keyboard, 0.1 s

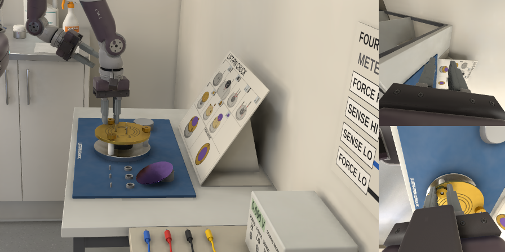R -186 558 1502, 1 100 1, 93 -1 37, 23. L -296 481 1873, 89 45 -8, 45 -89 -3, 30. Base. Camera 642, 3 35 94, 100 -8 0

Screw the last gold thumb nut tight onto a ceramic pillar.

R> e12 x23
